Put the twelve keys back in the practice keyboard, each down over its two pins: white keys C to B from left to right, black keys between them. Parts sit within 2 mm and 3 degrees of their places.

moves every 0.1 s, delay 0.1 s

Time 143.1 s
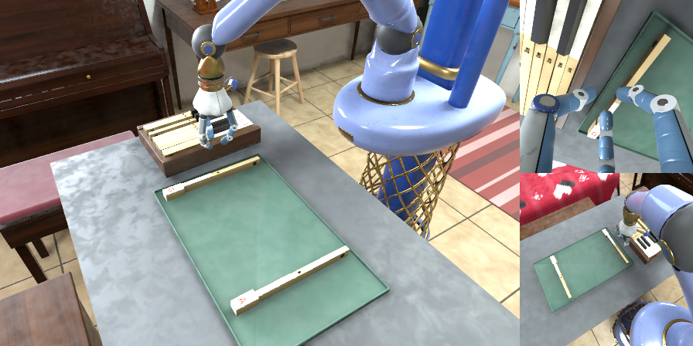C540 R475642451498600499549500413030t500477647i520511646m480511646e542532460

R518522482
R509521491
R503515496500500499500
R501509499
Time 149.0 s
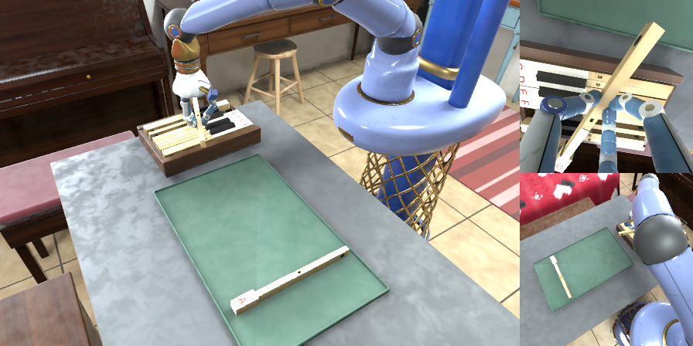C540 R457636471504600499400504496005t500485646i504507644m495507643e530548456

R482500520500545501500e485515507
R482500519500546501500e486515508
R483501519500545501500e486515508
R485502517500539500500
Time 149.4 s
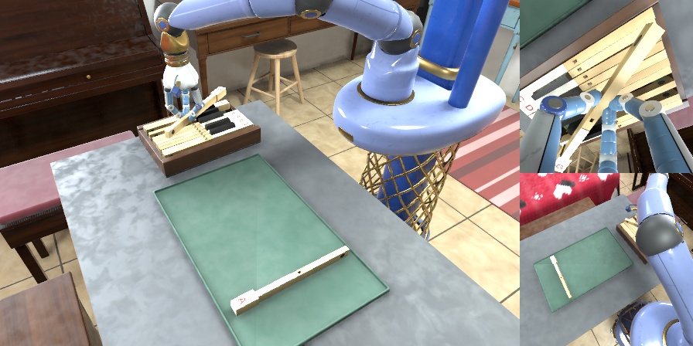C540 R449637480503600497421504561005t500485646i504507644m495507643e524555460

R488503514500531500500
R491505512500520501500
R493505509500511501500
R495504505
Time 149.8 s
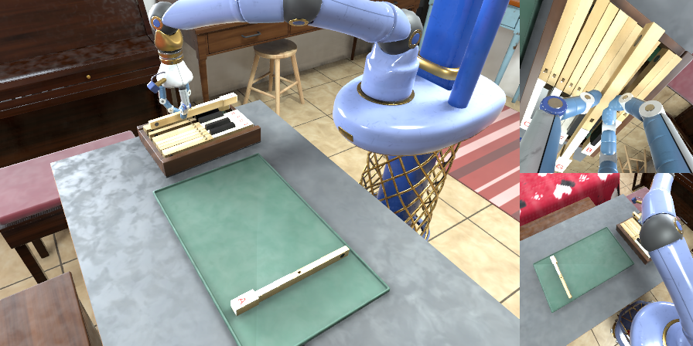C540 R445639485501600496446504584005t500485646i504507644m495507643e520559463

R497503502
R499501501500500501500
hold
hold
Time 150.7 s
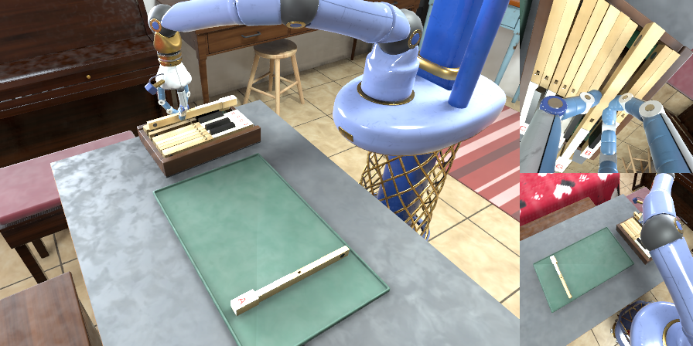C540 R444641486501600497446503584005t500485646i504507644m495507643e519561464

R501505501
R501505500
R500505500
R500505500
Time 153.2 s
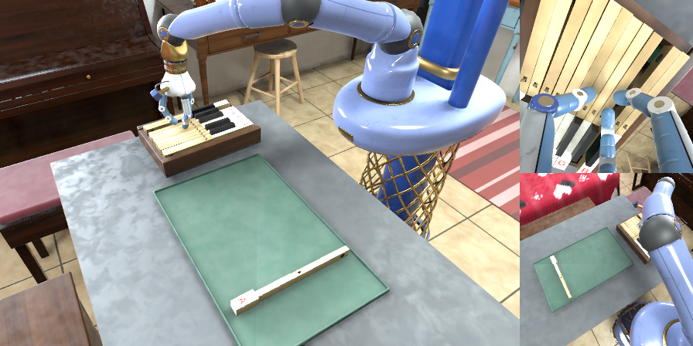C540 R445646486496600493446503584025t500476647i516511646m485510645e520560463

R501494500m494501502
R503487497m494501502e505494496
R510481486i502500501m498501501e513488488
R519479474e522482480
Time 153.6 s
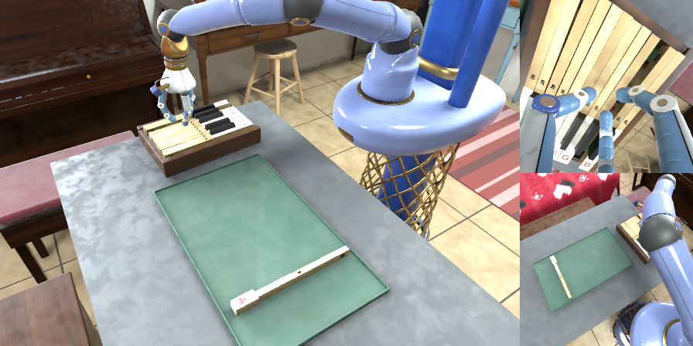C540 R447641483496600493446503584030t500477647i519512646m479511647e523557460

R528487461i501500500e530482472
R534496452e535485468
R536501448e537488469
R537501448e537491471
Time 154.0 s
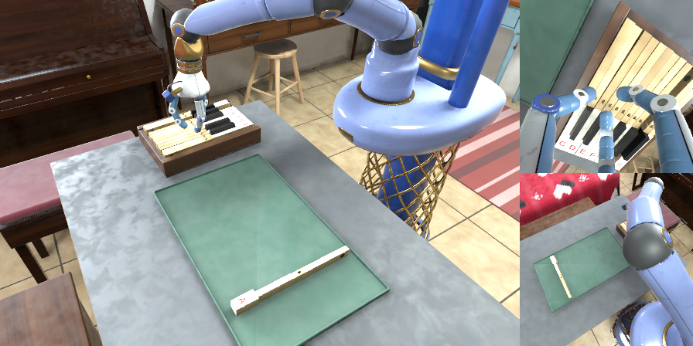C540 R460638463495600493446503584030t500477647i520511646m479512647e538550447

R536502449501501499500
R536502449501501498500
R537502449501501498500
R536502449e536501480
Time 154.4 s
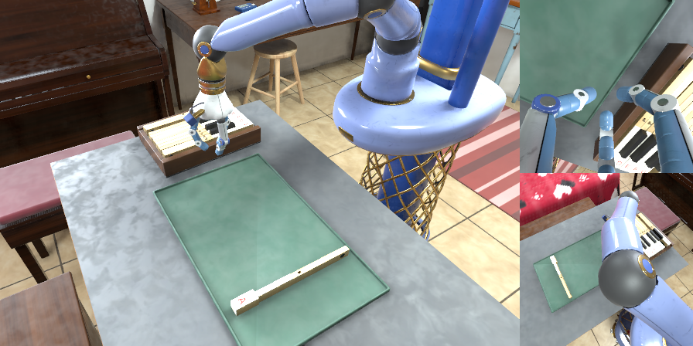C540 R476639441496600495447502585030t500477647i520511646m479512647e554547436

R537502450501501499500e536504481
R538502450502501498500e534504484
R537501450e532504487
R536501449e530506488
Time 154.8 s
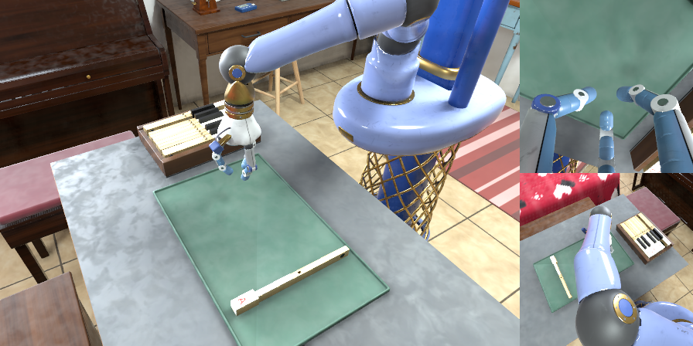C540 R492640418497600497448501586030t500477647i520511646m479512647e569549429

R536502449501501499500
R536503448
R536503449500501499500
R537504451500501499500e520514491
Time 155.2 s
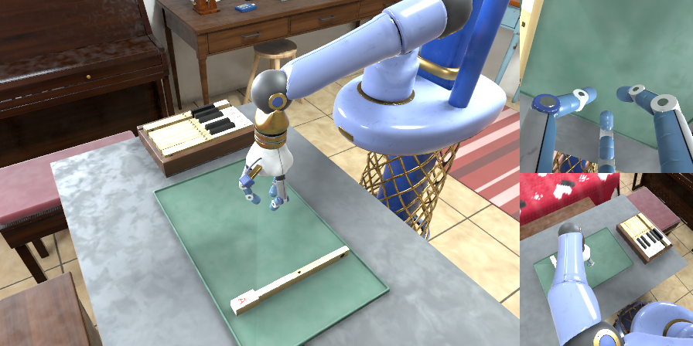C540 R508641395498600499450500586030t500477647i520511646m479512647e580553424

R535510453500501499500e516519490
R531516457500501499500e511520491
R523519466500500499500e505520492
R517518476
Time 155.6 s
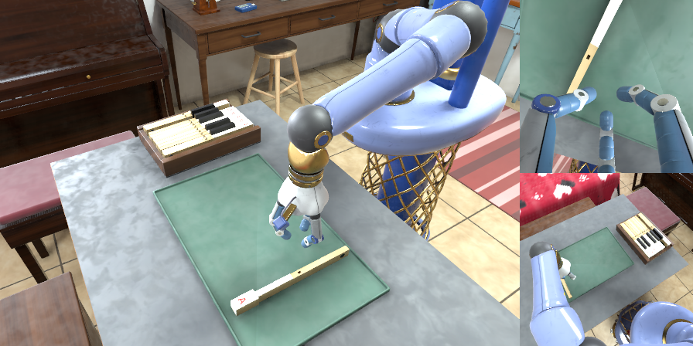C540 R521647376500600500451500587030t500477647i520511646m479512647e586562420

R511514484
R507508491
R503504496
hold
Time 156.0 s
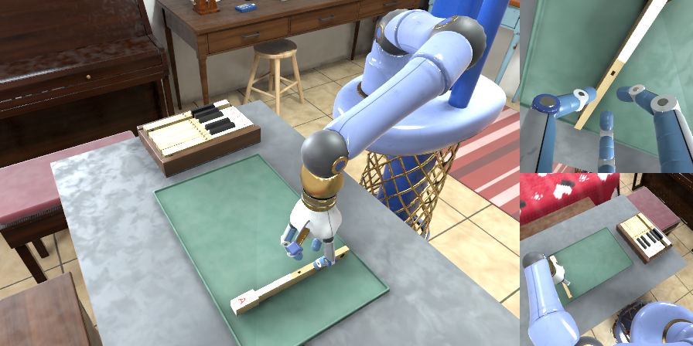C540 R524652371500600500451500587030t500477647i520511646m479512647e586565419

hold
hold
R499505500
R498510500
R498512500
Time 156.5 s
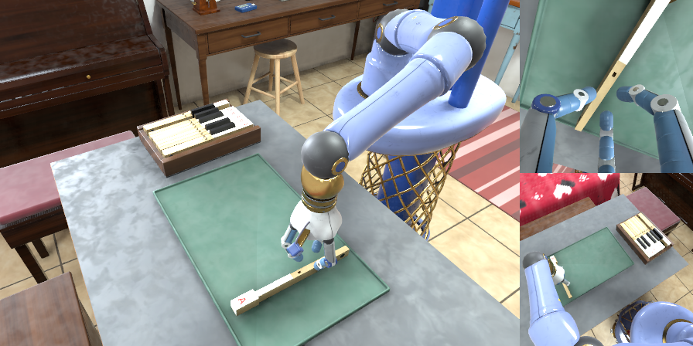C540 R524653371500600500451500587030t500477647i520511646m479512647e586566418

R499512500
R500510500
R500507500
R500503500
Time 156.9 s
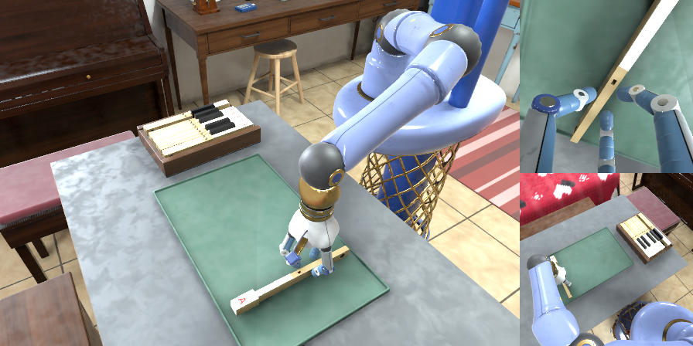C540 R524658371500600500451500587030t500477647i520511646m479512647e585569418

hold
Rt500503500i498499500m503498500
Rt500505500i496498500m505497500
Rt500505500
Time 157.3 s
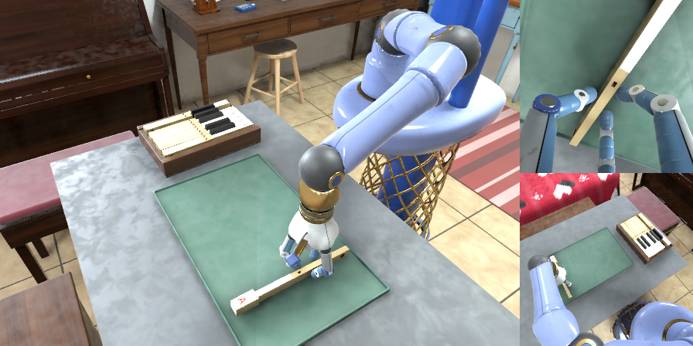C540 R524658371500600499450500587026t500480647i519511646m482511647e585569418

Rt500505500i496498500m505497500
Rt500505500i496498500m505497500
Rt500500499i496498500m505497499
Rt500500499i500499500m506496499
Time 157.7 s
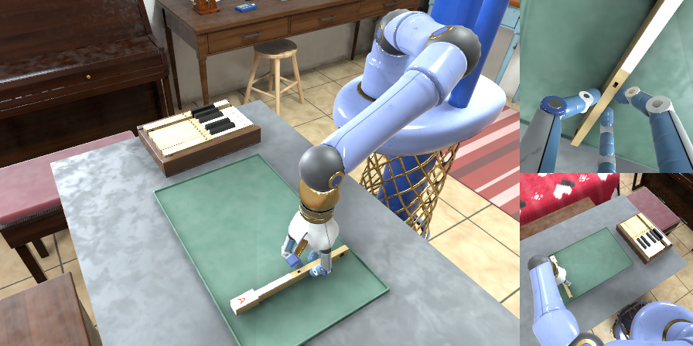C540 R524658371500600499450500587018t500483647i515509647m486509648e585569418

Ri501500500m506496499
Rt500507497i493495496m507495496
Rt500521489i477486484m521487484
Rt500531480i466480471m531480470
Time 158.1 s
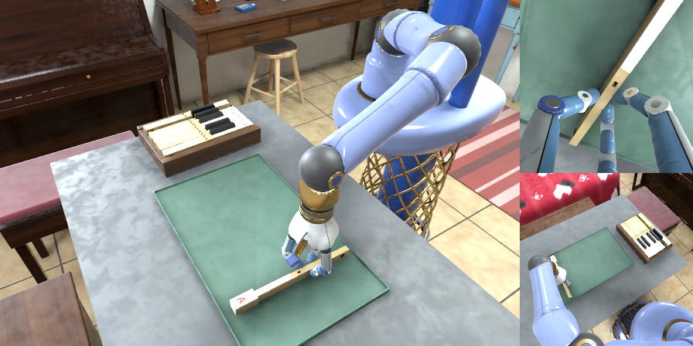C540 R524658371500600499450500587008t500483646i508507644m494507645e585569418

Rt500534477i470480472m529478469
Rt500532478i470480471m530479468
R500497501t500531479i471480471
R500493501
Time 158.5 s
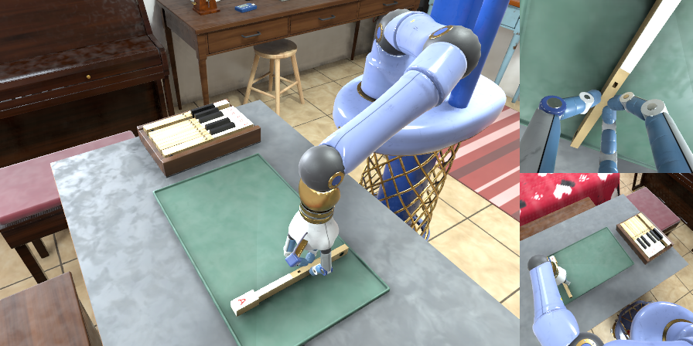C540 R524658371500600499450500587005t500485645i506507643m496507643e585568418

R500488500
R500483500
R500476500e504490503
R500470500e505488504
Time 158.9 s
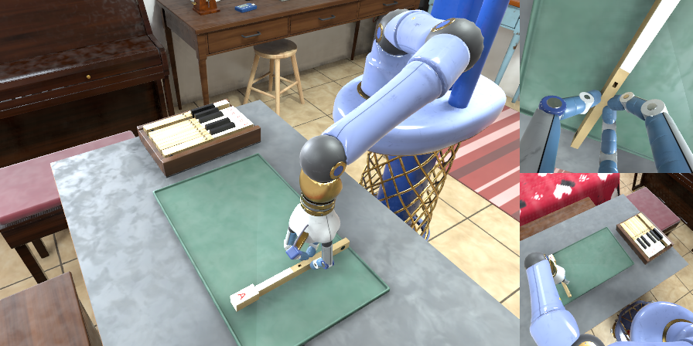C540 R524651371500600499451501587005t500485645i506507643m496507643e586565419

R500468500500500501500
R500468500
R500474500
R500484500
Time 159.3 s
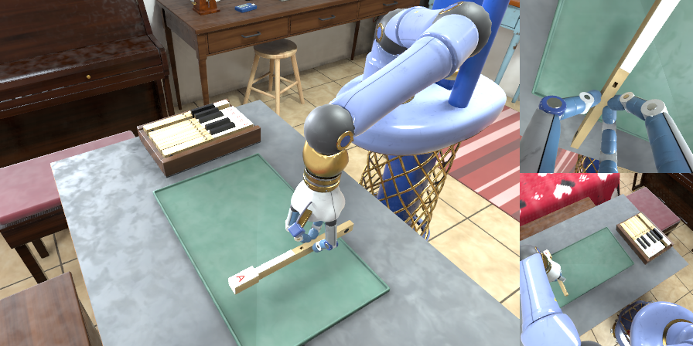C540 R524638371499600499450500587005t500485645i506507643m496507643e587558421

R500493500
hold
hold
hold
R496500506499496500500
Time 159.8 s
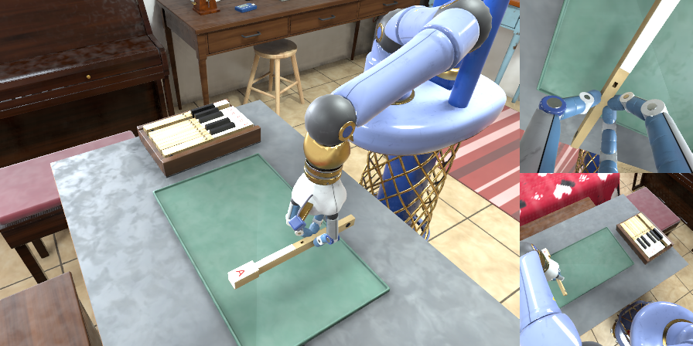C540 R524636371499600499451500587005t500485645i506507643m496507643e587558421

R491500514499490499500
R483499525499481499500
R475500535500472499500e487485508
R468499544500464499500e480484510
